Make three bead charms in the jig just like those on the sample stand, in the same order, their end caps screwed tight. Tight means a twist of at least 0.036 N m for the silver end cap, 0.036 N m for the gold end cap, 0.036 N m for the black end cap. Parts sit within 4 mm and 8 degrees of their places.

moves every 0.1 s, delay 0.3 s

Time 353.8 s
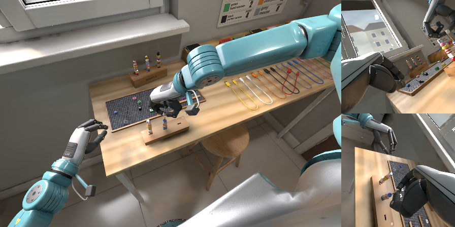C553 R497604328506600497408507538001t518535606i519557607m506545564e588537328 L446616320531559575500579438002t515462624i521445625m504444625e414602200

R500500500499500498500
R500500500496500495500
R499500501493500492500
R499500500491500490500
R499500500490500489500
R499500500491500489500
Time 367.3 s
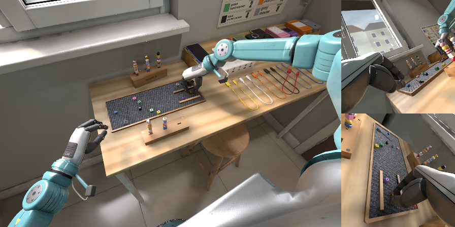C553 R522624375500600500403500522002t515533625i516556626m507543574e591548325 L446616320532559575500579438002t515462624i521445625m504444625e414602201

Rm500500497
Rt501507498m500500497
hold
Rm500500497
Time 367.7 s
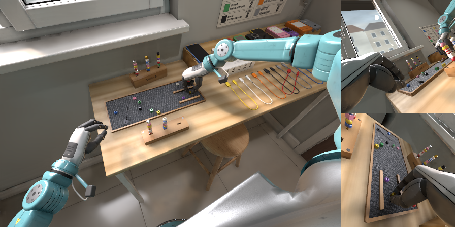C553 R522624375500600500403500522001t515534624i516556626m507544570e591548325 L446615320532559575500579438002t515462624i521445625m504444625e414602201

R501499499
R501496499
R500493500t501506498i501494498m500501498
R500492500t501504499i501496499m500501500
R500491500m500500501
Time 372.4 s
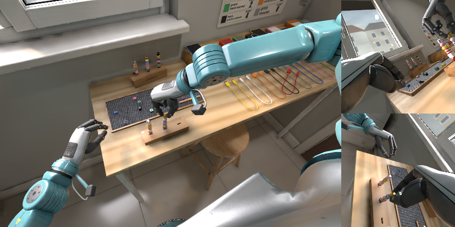C553 R497602328500600500405500532001t515534624i516557626m507544568e591539326 L445616321531559575500579438002t515462624i521445625m504444625e414602201

Ri500494498
Rt501506498
Ri501493498m500500499
Rt501507498m500500498
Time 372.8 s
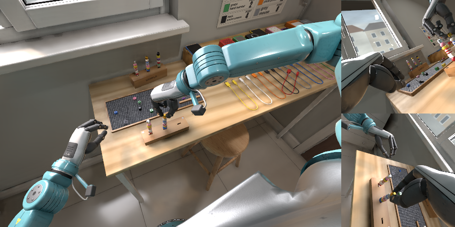C553 R496603328500600500405500532001t515534624i516557626m507544568e591539326 L445616321531559575500579438002t515462624i521445625m504444625e414602201

hold
R499499501t501505499i501495498
R499498501t501504499m500500501
R499498501
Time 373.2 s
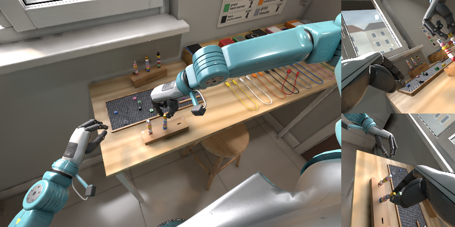C553 R497603328500600500405500532001t515535624i516557626m507544567e591539326 L445616321532559575500579438002t515462624i521445625m504444625e414602201

R499499501
Rm500499501
hold
hold
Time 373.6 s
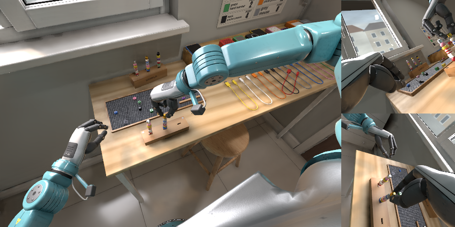C553 R496603328500600500405500532001t515534624i516557626m507544566e591539326 L445616321532559575500579438002t515462624i521445625m504444625e414602201

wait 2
R500501499
R500502499
R500502499
R500502500
R500502500
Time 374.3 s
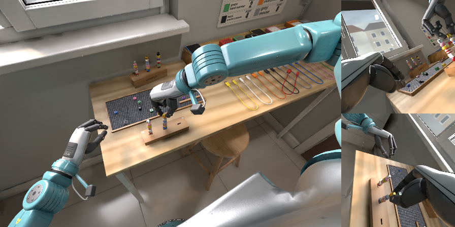C553 R496602328500600500405500532001t515534624i516557626m507544568e590539326 L445616321531559575500579438002t515462624i521445625m504444625e414602201

hold
hold
hold
R500500500500503500500
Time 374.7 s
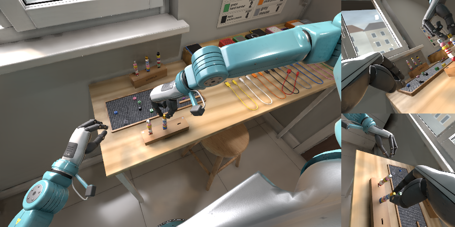C553 R496603328500600500405500532001t515534624i516557626m507544568e590540326 L445616321531559575500579438002t515462624i521445625m504444625e414602201

R500500500500507500500
R500500499500512500500
R501500500500516500500e495501503
R501500500500518500500
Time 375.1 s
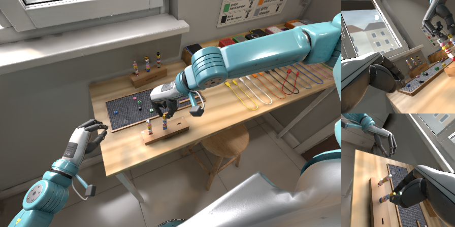C553 R496603328500600500406500535001t515534624i516557626m507544568e590540326 L445616321531559575500579438002t515462624i521445625m504444625e414602201

R500499500500518500500
R500499500500518500500
R500500500501518500500
R500501499501518500500
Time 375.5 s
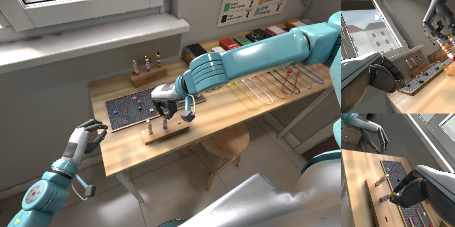C553 R497603328500600499417500555001t515534624i516556626m507544568e589540327 L446615320531559575500579438002t515462624i521445625m504444625e413601200

R501501499500518500500
R501500500500518500500
R501501500500518500500
R500501500500518499500
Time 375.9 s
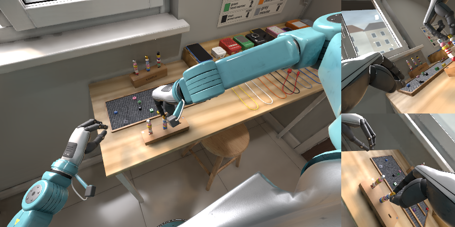C553 R497603328499600500434500575001t515534624i516556626m507544568e584542329 L446615320531559575500579438002t515462624i521445625m504444625e413601200

R500501500500518499500e481502505
R501500500500518500500
R501500499500517500500
R500501500500514500500
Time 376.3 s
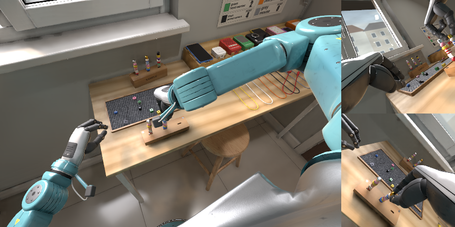C553 R497603328499600500452500588001t515534624i516556626m507544568e578545331 L446615320531559575500579438002t515462624i521445625m504444625e413601200

R500501500500511499500
R501500500500506499500
R500500500
hold
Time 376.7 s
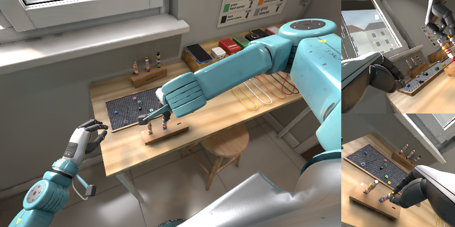C553 R497604328499600500476500597001t515534624i516556626m507544568e571547332 L445616321531559575500579438002t515462624i521445625m504444625e414602201

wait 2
Rt500503499i500498499
Rt499500500i500499500
Rt500499500i500501500
Rt500498500i500502500
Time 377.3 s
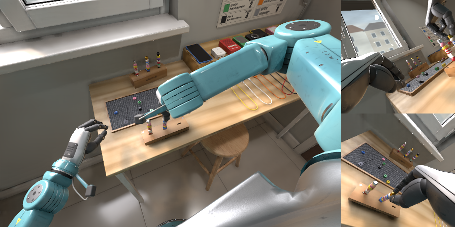C553 R497604328500600500480500598001t515534624i516557626m507544568e569548333 L445616321531559575500579438002t515462624i521445625m504444625e414602201

Rt501498500i500502500
Rt501497500i500503500
Rt500495500i499507500m500500502
Rt500497500m500499503
Rm500499504
hold
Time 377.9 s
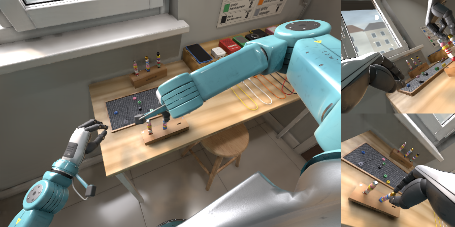C553 R497604328500600500480500598005t515531624i516559626m507544568e569548333 L445616321531559575500579438002t515462624i521445625m504444625e414602201

Rm499500502
Rm499501502
R499501499500498500500
R497502498500494500500
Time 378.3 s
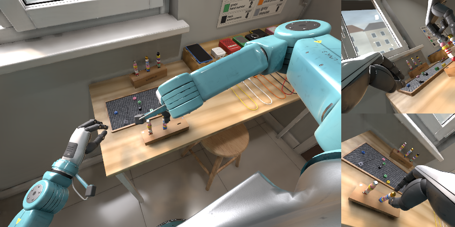C553 R497604328500600500480500598011t515528624i515565626m507543572e569548333 L445616321531559575500579438002t515462624i521445625m504444625e414602201

R496502497500487500500m500500501
R498501498500479500500
R500500500500473501500e527490495
R501500500500469501500
R500500500500468500500
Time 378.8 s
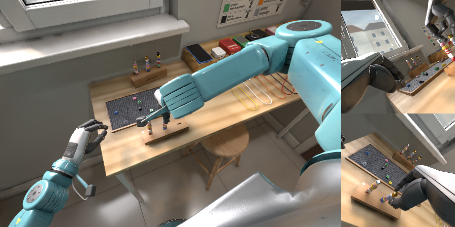C553 R496605327500600500471500596012t515528624i515566626m506543574e570548332 L445616321532559575500579438002t515462624i521445625m504444625e414602201

R500500499500467500500
R500500500500467500500e523489491
R501500500500467500500
R501500500500466500500
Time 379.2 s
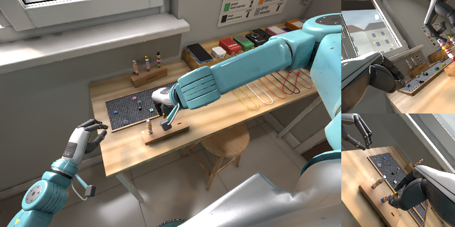C553 R496604327500600500434500575011t515528624i515566626m506543574e582543329 L446615320532559575500579438002t515462624i521445625m504444625e413601200

R501501500499466500500
R500500501499467500500
R500499501500467500500
R500500501500466500500
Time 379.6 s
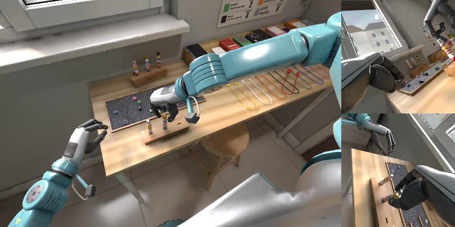C553 R496605327501600501407500536011t515528624i515566626m506543574e589540327 L445616321532559575500579438002t515462624i521445625m504444625e414602201

R500500500500466500500
R499500499500466501500e486501507
R499500499500466501500
R499499500500466500500
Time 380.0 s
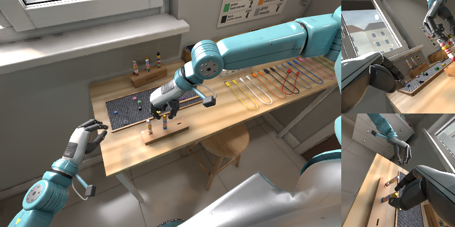C553 R496604327501600500401501489011t515528624i515566626m506543574e589537327 L446616320531559575500579438002t515462624i521445625m504444625e414602201

R500500499500466499500
R500500500500466500500t500503499i500496499
R500500500500467500500t500507498i501493498m500500498e472503507
R500500500500468500500t500502500i500498500m500501500
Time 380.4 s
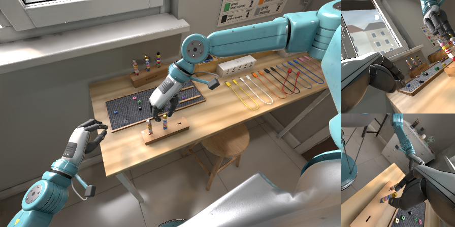C553 R496604327500600500417500444011t515528624i515566626m506543574e582538330 L446615320531559575500579438002t515462624i521445625m504444625e413601200

R500500500500471500500t500503499i500497499m500500499
R500501500500476499500t500503499i500497499m500500497
R499500500501482499500t500498501i500502501m500500501
R499500500501489500500
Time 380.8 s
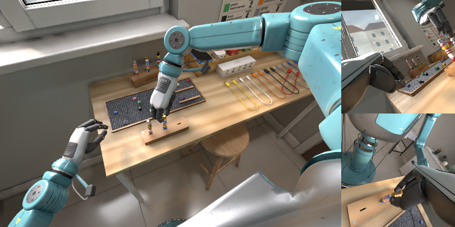C553 R496604327499600500452500412005t515532623i516561625m506543573e571540333 L446616320531559575500579438002t515462624i521445625m504444625e414602200

hold
hold
hold
hold
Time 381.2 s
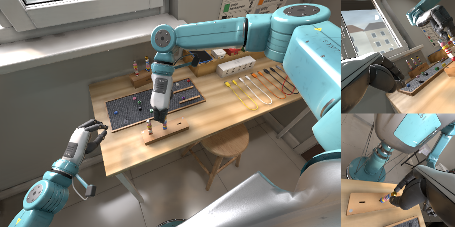C553 R496605327500600500477500403007t515531624i516563626m506543573e564541334 L445616321531559575500579438002t515462624i521445625m504444625e414602201

hold
R501500501
Rt500503500i500496500
R501500501t500506500i500494500
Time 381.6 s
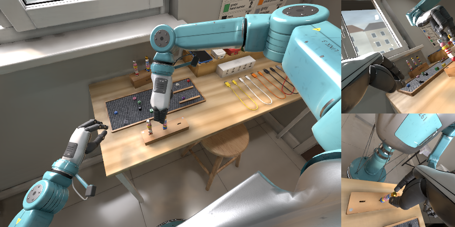C553 R496605327500600500478500402009t515530624i516563626m506543574e564542334 L445616321532559575500579438002t515462624i521445625m504444625e414602201

Ri500493500
Rt500505500
Rt500503499i501495498
Rt501507497i502491496m500500497
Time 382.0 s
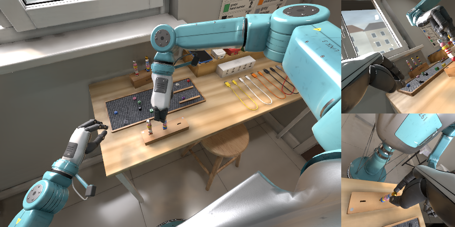C553 R496605328500600500478500403003t515534625i516559626m506543574e564542334 L445616321531559575500579438002t515462624i521445625m504444625e414602201

Ri502493497
R500499500500503500500t501508497i501493497m500500497
R501499500500507500500t501509498i501493498m500500497
R501500500500512500500i501492498m500500497e511496499
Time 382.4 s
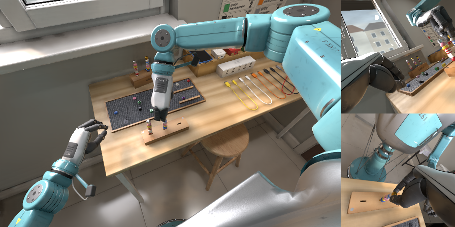C553 R496605328500600500478500403001t515534624i516557625m506544573e564542334 L445616321531559575500579438002t515462624i521445625m504444625e414602201

R500500500500517500500m500500497
R499500500500519500500m500500497
R500500500500519500500t501508497m500500497
R500500500500518500500
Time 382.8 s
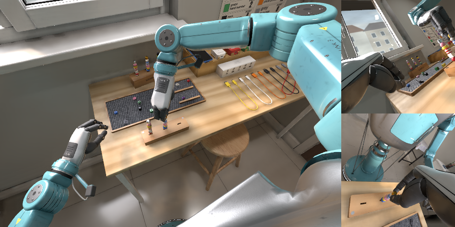C553 R496604328500600501466500406000t515535624i517557626m506544569e567541334 L445616321532559575500579438002t515462624i521445625m504444625e414602201

R499500500500518500500m500500497
R500501500500519500500
R500501500500519500500e515495496
R500500500500519500500i501492497m500501498
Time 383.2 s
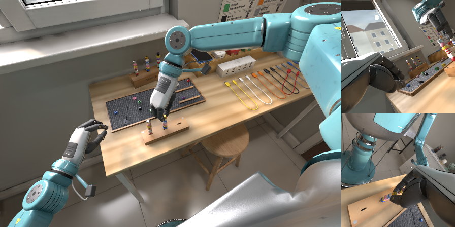C553 R496604328500600501444501417000t515535624i517557626m506544566e573540333 L445616320532559575500579438002t515462624i521445625m504444625e414602200

R500499500500518500500
R501499500500518500500
R501500500500518500500
R500500500500519500500
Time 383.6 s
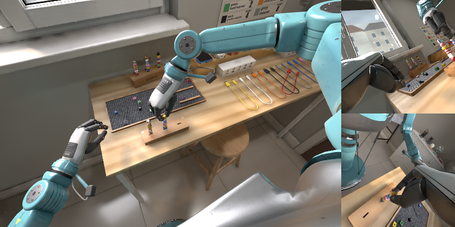C553 R496604327501600501422501438000t515535624i517556625m506545563e579539331 L445616320532559575500579438002t515462624i521445625m504444625e414602200

R500500500500519500500
R501500500500519500500e509492496
R501500500500518500500
R500500500501518500500
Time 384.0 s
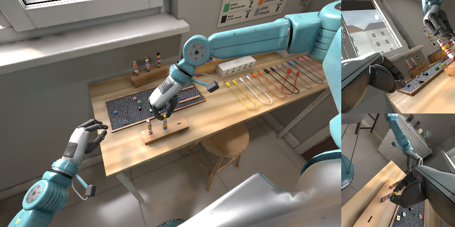C553 R496604327501600500408501461001t515535624i517556625m506545562e584538329 L445616320532559575500579438002t515462624i521445625m504444625e414602200

R500500500501519500500
R500500500500519500500
R501500500500519500500
R501500500500519500500
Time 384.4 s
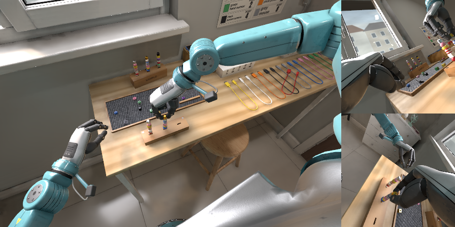C553 R493606328501600501401501485001t515535624i517556625m506545562e584537330 L442617320530559575501579438002t515462624i521445625m504444625e413603200

R500500500500519500500
R500500500500519500500
R500500499500519500500
R501500499500519500500e497503502
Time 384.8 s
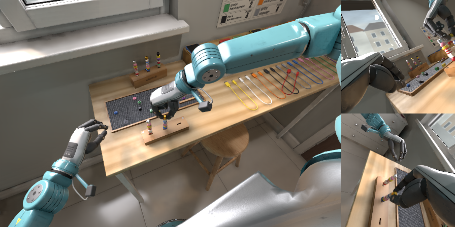C553 R496605328501600501401501513001t515535624i517556625m506545562e589536327 L445616321532559575500579438002t515462624i521445625m504444625e414602201

R500500500500519500500
R500500501500519500500t502509498
R499500500500519500500
R500500500500518500500
